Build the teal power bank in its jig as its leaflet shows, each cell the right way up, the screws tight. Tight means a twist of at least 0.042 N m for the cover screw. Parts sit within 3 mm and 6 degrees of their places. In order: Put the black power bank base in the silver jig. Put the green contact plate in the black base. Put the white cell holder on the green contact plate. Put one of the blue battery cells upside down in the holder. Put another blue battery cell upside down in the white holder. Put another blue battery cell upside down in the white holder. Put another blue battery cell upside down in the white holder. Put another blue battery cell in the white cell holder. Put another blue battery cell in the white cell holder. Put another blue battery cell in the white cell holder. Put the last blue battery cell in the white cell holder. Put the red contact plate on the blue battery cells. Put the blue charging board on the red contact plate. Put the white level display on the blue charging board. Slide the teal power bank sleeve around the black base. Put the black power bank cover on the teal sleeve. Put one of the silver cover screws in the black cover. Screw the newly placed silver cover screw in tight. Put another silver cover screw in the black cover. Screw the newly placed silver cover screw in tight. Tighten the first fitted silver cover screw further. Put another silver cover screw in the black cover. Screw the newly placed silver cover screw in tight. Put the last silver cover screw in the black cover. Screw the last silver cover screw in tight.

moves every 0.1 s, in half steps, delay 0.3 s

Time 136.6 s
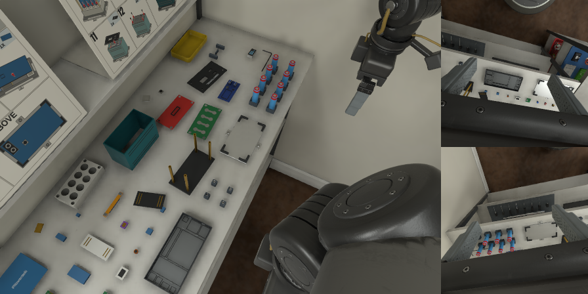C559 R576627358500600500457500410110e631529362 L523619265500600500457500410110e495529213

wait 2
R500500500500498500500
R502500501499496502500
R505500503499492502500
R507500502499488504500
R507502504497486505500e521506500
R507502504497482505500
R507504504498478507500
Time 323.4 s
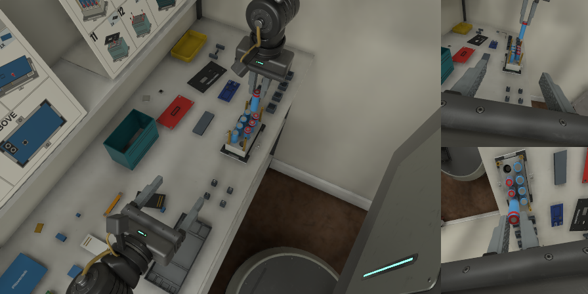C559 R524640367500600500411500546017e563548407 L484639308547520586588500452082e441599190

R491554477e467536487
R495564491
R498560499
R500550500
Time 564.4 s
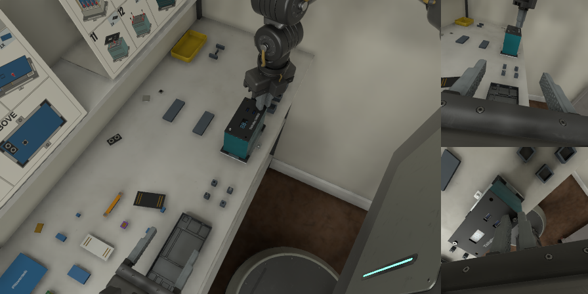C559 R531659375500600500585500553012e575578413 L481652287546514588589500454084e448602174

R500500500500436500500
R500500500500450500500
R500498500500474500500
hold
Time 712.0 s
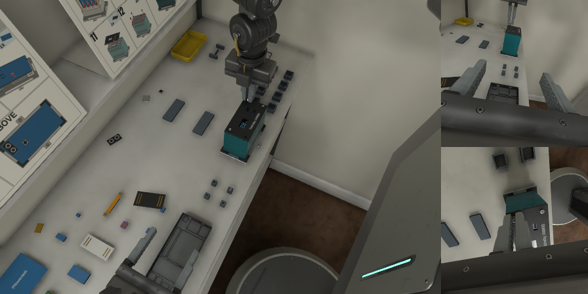C559 R522657379505600498589494454006e564561410 L481652287546514588589500454084e448602174

R499502498
R502504499
hold
R501502502
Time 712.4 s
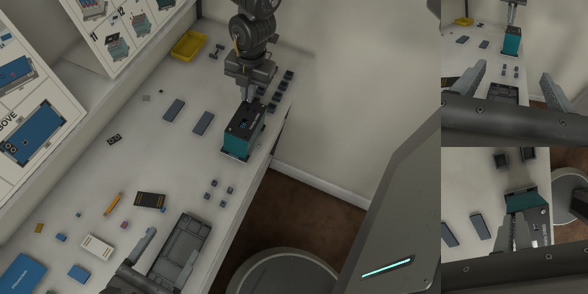C559 R522658379505600498589494454006e563560409 L481652287546514588589500454084e448602174

hold
R500502500
hold
R500502500
R500502500
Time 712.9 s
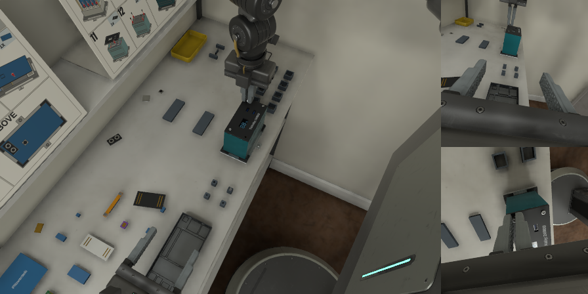C559 R522658379506600497589494454006e564561409 L481652287546514588589500454084e448602174

hold
R500500500
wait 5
R500500500500500500514
R500500500500500500508
hold
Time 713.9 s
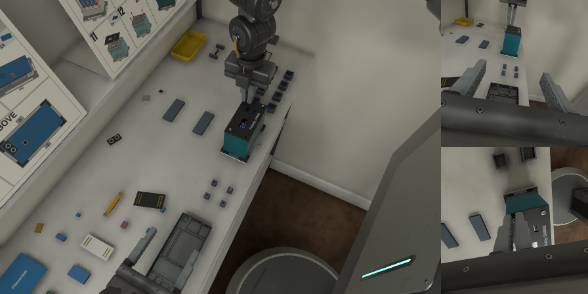C559 R522659379505600498589494454006e563561409 L481652287546514588589500454084e448602174

hold
hold
hold
hold
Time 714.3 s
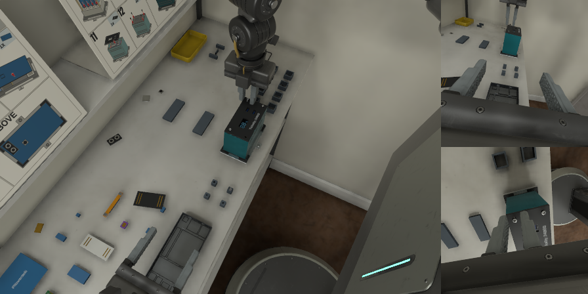C559 R522659379505600498589494454014e563561409 L481652287546514588589500454084e448602174

R500498500501500504500
R500498500505500511500
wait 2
R500498500501500502500
hold
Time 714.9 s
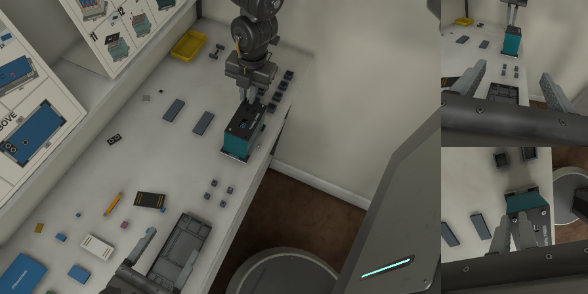C559 R522659379502600499589498454014e565561410 L481652287546514588589500454084e448602174

R500500500
hold
hold
R501500502
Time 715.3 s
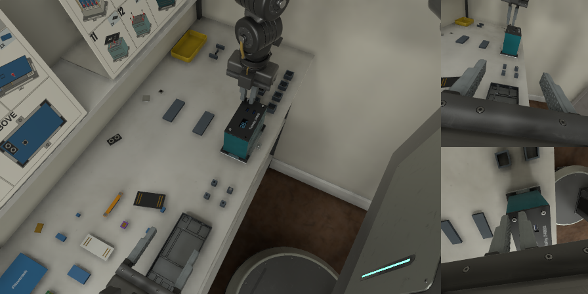C559 R522658379500600500589500454014e566561410 L481652287546514588589500454084e448602174

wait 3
R502500499500500500496
hold
R500500500500500500496
R500500500500500500497
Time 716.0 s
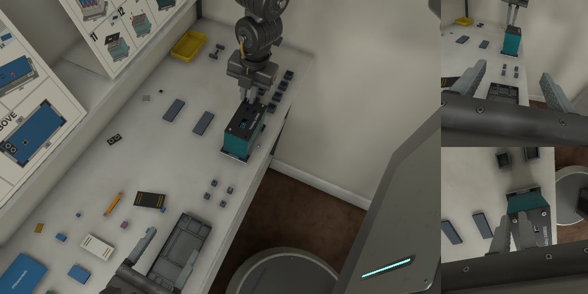C559 R522659380500600500589500454014e566561410 L481652287546514588589500454084e448602174

hold
hold
hold
R500500500500500500497
hold
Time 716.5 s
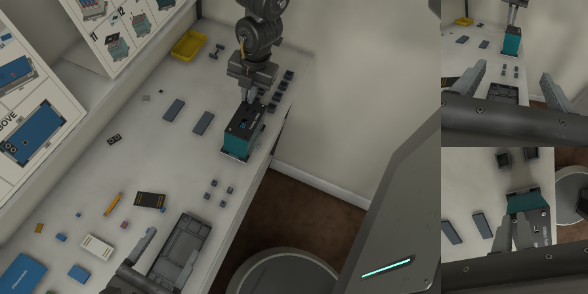C559 R522659380500600500589500454010e566561410 L481652287546514588589500454084e448602174

hold
R500500500500500500505
hold
hold
hold
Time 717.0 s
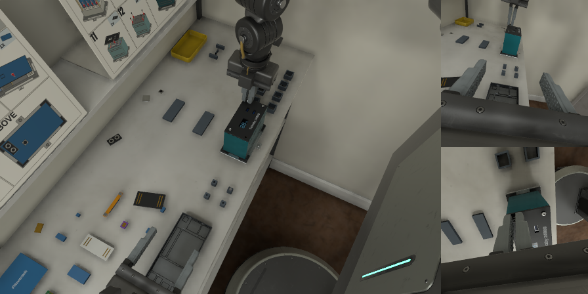C559 R522659380500600500589500454006e566561410 L481652287546514588589500454084e448602174

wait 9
R500500500500504500500
R500500500500516500500
R500500500500528500500
R500500500500532500500
R500500500500532500500
R500500500500532500500
R500500500500532500500
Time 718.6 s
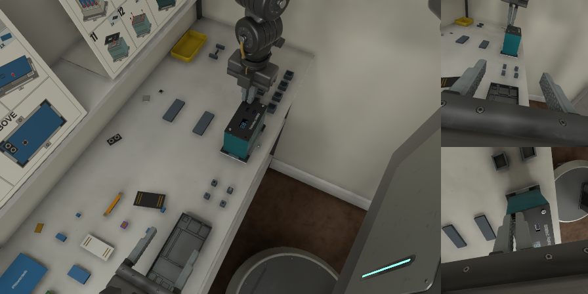C559 R522659380500600500583500445006e566562410 L481652287546514588589500454084e448602174

R500500500500532500500
R500500500500532500500
R500500500500532500500
R500500500500532500500
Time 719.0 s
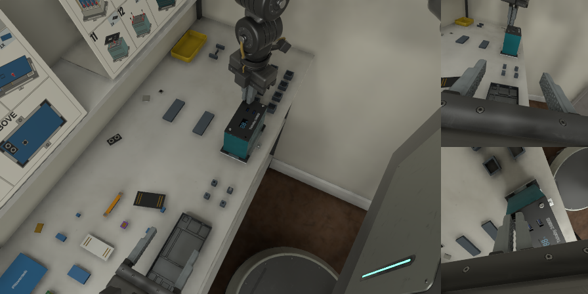C559 R522659380500600500569500427006e566563411 L481652287546514588589500454084e448602174

R500500500500532500500
R500500500500532500500
R500498500500532500500
R500498500500530500500
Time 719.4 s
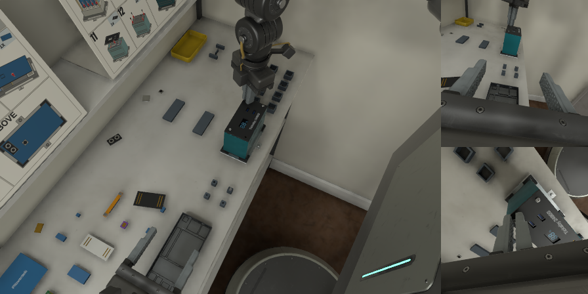C559 R522659380500600500550500413006e567564411 L481652287546514588589500454084e448602174

R500500500500530500500
R500500500500532500500
R500498500500532500500
R500498500500526500500
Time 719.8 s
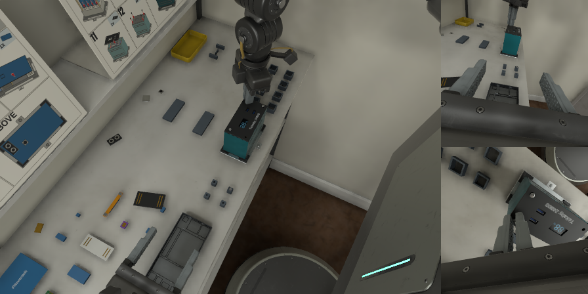C559 R522659379500600500529500404006e567565411 L481652287546514588589500454084e448602174

R500500500500516500500
hold
hold
R500500500500500500514
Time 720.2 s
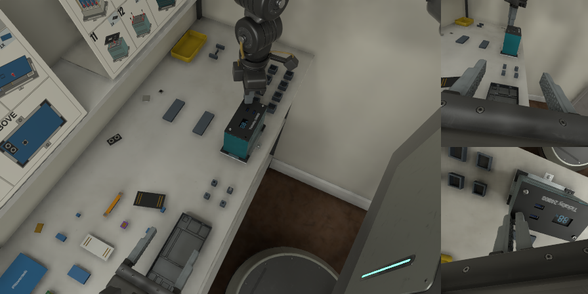C559 R522659379500600500507500400006e567565411 L481652287546514588589500454084e448602174

R500500500500500500507
hold
hold
hold
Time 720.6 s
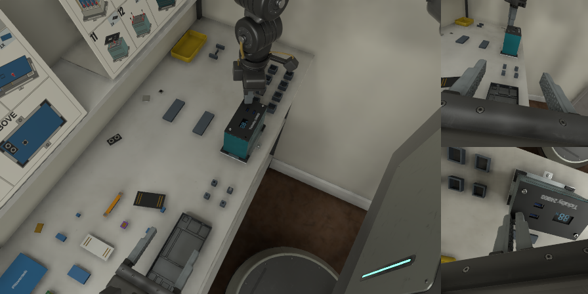C559 R522659379500600500504500400007e567566411 L481652287546514588589500454084e448602174

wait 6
R500500500500490500500
R500500500500466500500
R500500500500446500500
R500500500500438500500
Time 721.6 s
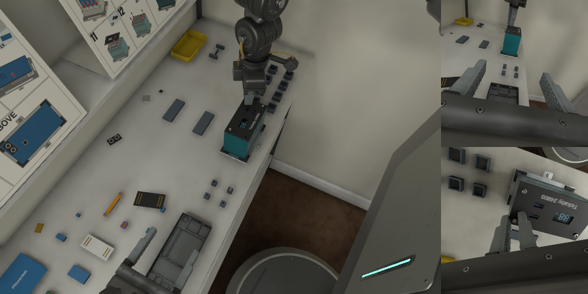C559 R522659379500600500505500400013e567566411 L481652287546514588589500454084e448602174

R500500500500436500500
R500498500500436500500
R500498500500436500500
R500500500500436500500
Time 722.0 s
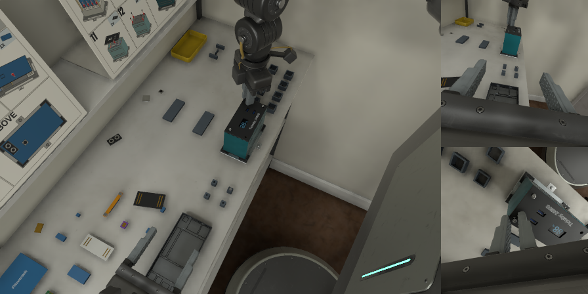C559 R522659379500600500542500409013e567565411 L481652287546514588589500454084e448602174

R502502499500436500500
R500500500500436500500
R500500500500436500500
R500500500500436500500
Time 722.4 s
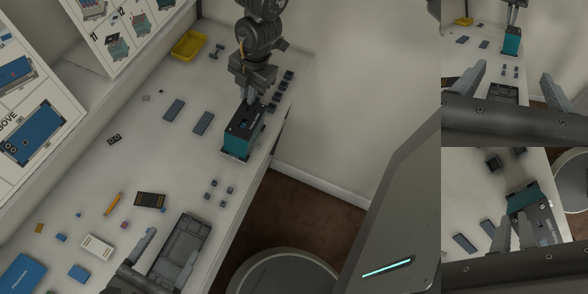C559 R522659379500600500578500438013e567565411 L481652287546514588589500454084e448602174

R500500500500436500500
R500500500500436500500
R500500500500436500500
R500498500500438500500
